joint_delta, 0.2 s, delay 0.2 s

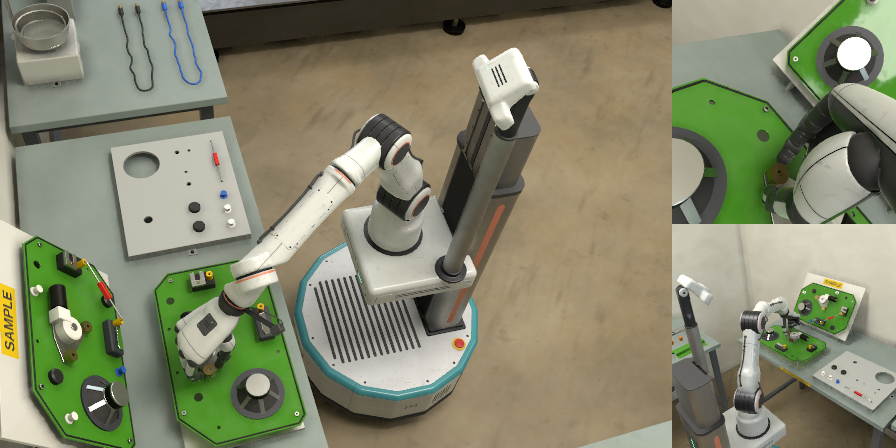R joints -33 20 90 -22 40 9, 643 374 52, 0 0 -100, 93 37 0, 15, tips 22 41 176, 22 92 178, 9 63 101, -14 57 92, -31 57 81. Torso joints 331. Base. Camera 690 1105 1601, -23 -55 -80, -96 26 9

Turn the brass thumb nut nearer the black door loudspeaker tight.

R528499471648525244506t499496500i499504500m500499504r500500502l501499503 B500500500
